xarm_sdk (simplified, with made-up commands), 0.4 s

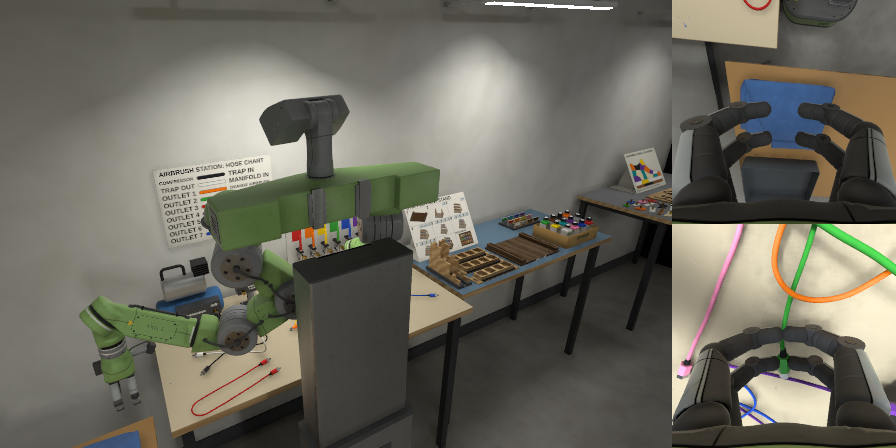R 465 -355 26, 0 0 -100, 96 30 0, 0, tips 18 -7 130, 18 6 130, -18 11 129, -18 -12 130. L 183 500 193, 0 0 -100, -100 -7 0, 26, tips 18 21 131, 18 -21 131, -18 -21 130, -18 21 131. Base. Camera -754 381 982, 81 -43 -39, -48 -88 -3
right.set_servo_cartesian([464.8, -355.1, 26.4, 180.0, 0.1, 107.2])
right.set_gripper_position(0)
right.move_thumb(18.3, -7.4, 129.6)
right.move_index(18.4, 5.9, 130.5)
right.move_middle(-18.4, 11.4, 129.4)
right.move_ring(-18.4, -12.5, 129.6)
left.set_servo_cartesian([182.8, 499.9, 192.7, -180.0, 0.2, -85.9])
left.set_gripper_position(173)
left.move_thumb(18.3, 20.9, 130.5)
left.move_index(18.4, -20.7, 130.5)
left.move_middle(-18.4, -20.7, 130.4)
left.move_ring(-18.4, 20.8, 130.5)
base.move(0.0, 0.0, 0.0)

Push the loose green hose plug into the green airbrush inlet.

right.set_servo_cartesian([458.7, -365.7, 71.5, 180.0, 0.2, 123.5])
right.move_thumb(18.3, 8.9, 117.0)
right.move_index(18.4, -20.2, 109.3)
right.move_middle(-18.4, -13.5, 111.3)
right.move_ring(-18.4, 13.5, 111.4)
left.move_thumb(18.3, 21.7, 131.0)
left.move_index(18.4, -21.4, 131.2)
left.move_middle(-18.4, -21.0, 130.2)
left.move_ring(-18.4, 21.0, 130.4)
base.move(0.1, 0.0, 0.0)
